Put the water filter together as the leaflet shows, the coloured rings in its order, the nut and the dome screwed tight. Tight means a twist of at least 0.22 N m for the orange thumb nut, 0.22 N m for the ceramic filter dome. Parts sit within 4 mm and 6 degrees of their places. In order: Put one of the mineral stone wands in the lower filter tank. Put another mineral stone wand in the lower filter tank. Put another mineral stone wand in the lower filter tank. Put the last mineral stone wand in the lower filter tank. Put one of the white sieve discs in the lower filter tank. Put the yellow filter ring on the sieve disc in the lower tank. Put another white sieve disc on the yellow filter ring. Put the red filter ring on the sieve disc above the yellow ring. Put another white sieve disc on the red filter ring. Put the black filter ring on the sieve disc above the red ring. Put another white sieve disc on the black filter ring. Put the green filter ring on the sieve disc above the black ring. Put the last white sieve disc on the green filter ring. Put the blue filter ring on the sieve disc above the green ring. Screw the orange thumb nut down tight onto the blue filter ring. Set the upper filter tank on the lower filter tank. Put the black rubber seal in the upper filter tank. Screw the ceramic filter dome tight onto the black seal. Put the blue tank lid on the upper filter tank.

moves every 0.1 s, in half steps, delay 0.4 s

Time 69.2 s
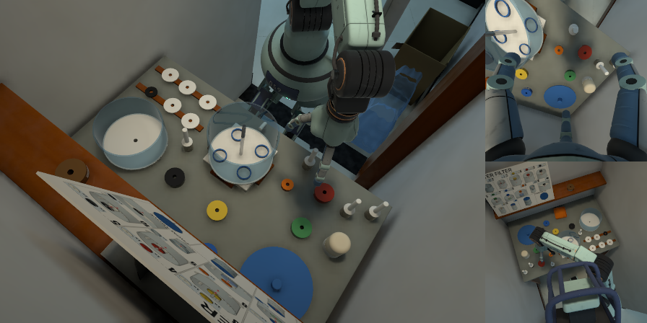C565 R558662335500600500579500439142t500418647i571541647m429541647e555589422

hold
B501502500
B503507500
B505514500
B508521500
B510527500
B512531500
B513533500
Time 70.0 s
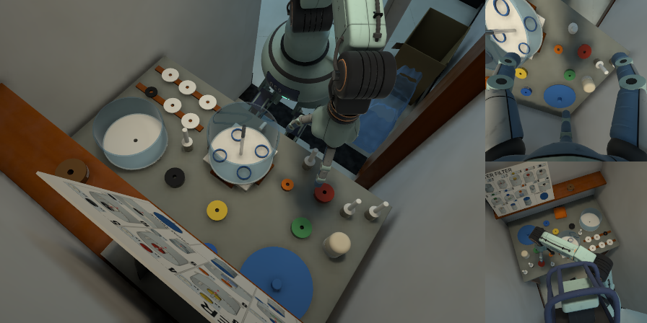C565 R559662333500600500579500439142t500418647i571541647m429541647e557589419

B513534500
B512532500
B511530500
B510526500
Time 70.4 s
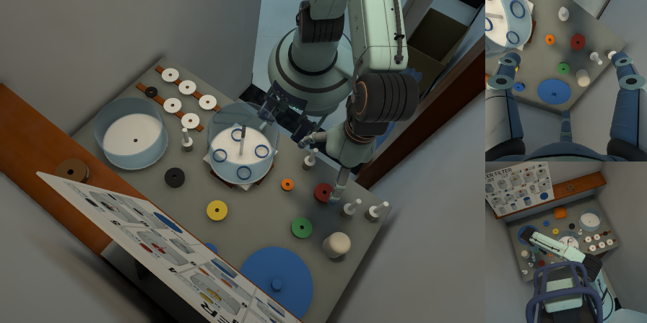C565 R567662321500600500579500439142t500418647i571541647m429541647e564589407

B508521500
B506514500
B503506500
hold
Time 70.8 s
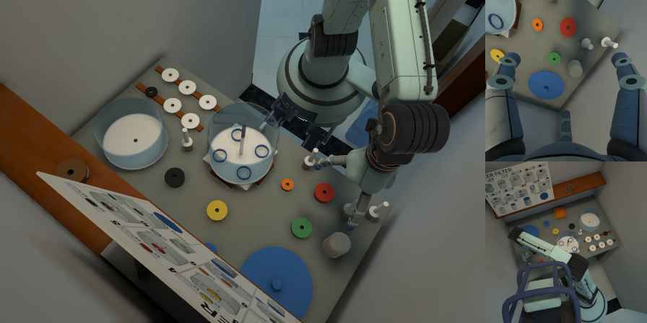C565 R574662309500600500579500439142t500418647i571541647m429541647e571589395

hold
hold
hold
hold
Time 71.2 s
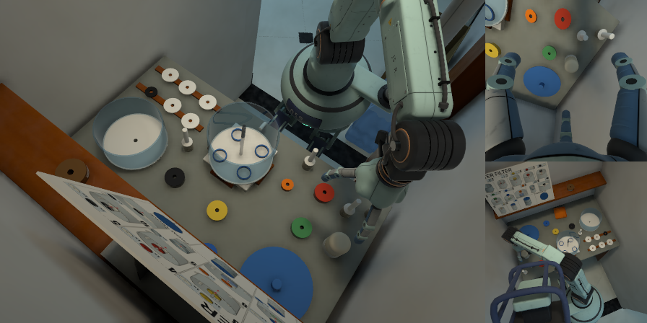C565 R576662305500600500579500439142t500418647i571541647m429541647e573589392

hold
R512516507500506500500t500505500i496498500m504498500
R523534512500514500500t500511500i491495500m509495500
R528538513500520500500t500512500i490494500m510494500
R526536514500522500500t500510500i491495500m509495500
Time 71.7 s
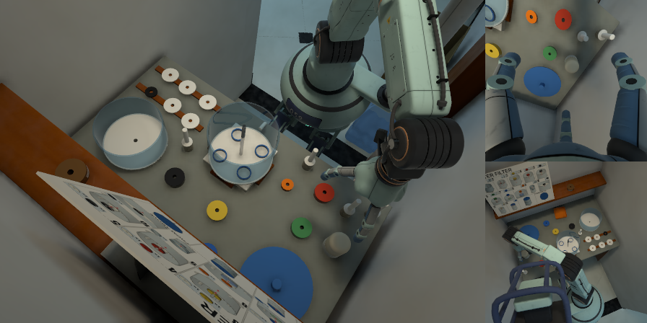C565 R576662306500600500579500439142t500418647i571541647m429541647e573589392

R526536514500524500500t500507500i491495500m509495500
R525536513500524500500t500505500i491495500m509495500
R525542513500528500500t500505500i491495500m509495500
R528552515500534500500t500506500i491495500m509495500
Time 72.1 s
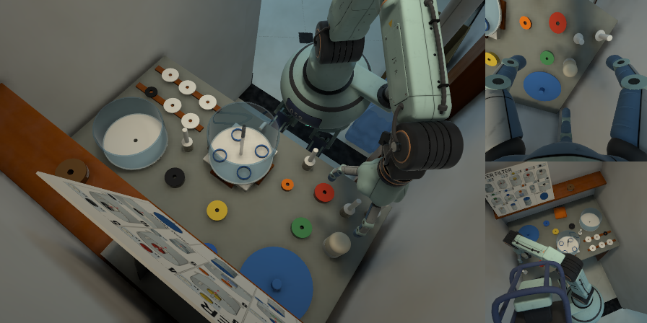C565 R580668308500600500572500430125t500430647i561535647m439535647e574588393

R533560516498536499500t500507500i491495500m509495500
R533562516498532499500t500508500i491494500m509494500
R521552511501518498500t500508500i490494500m510494500
R510540506501508498500t500508500i490494500m510494500
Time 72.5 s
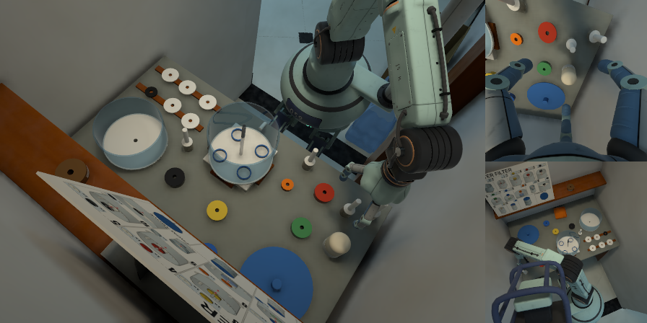C565 R586677311499600500556501417104t500437647i551530647m449529647e575588393

R505522503t500508500i489494500m511494500
R502506501t500508500i489494500m511494500
Rt500511500i489494500m511494500
R500500500t500512499i495497499m505497499
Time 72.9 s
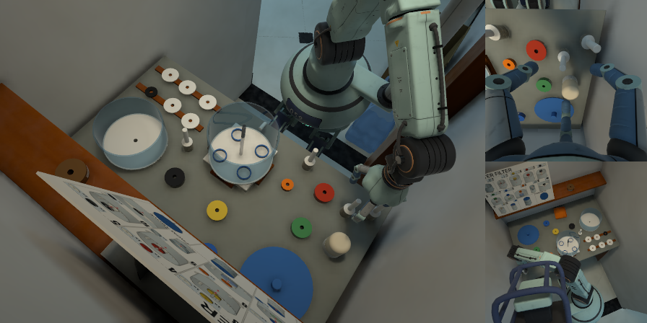C565 R592689314500600500539500408081t500447647i540523647m460523647e576589390

Rt500513499i495497499m505497499
Rt500513500i496498500m504498500
Rt500502499i494497498m506497498
Rt500510496i482490493m518490493
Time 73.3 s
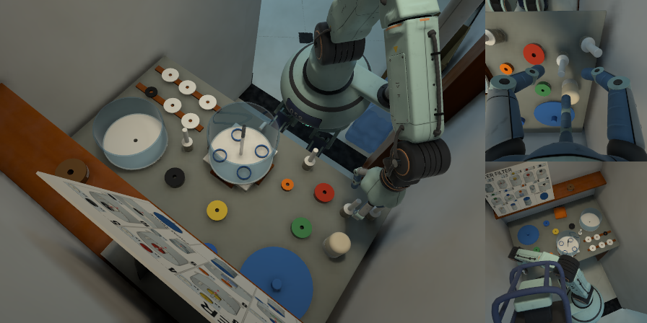C565 R592691314500600500539500408055t500458647i528516647m472516647e576589390

R499504502t500504499i496498499m504498499
R496516507t500512497i491494496m509494496
R493530512t500499503i506503504m494503504
R494534510t500500502
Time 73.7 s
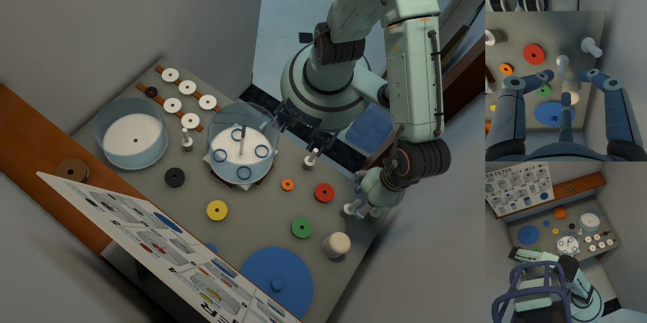C565 R592691314500600500539500408039t500469646i522513646m478513646e576589390

R497532505t500496502i504502503m496502503
R500518500t500504499i496498499m504498499
R502506501t500501500i499499500m501500500
Rt500504499i496498498m504498498
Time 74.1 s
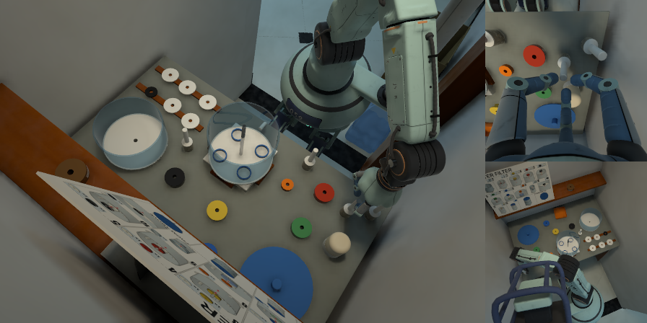C565 R591696316500600500539500408024t500477645i516509644m484509644e576590389

R500500500t500503501i498499501m502499501
hold
Rt500503501
Rt500504500i497498500m503498500
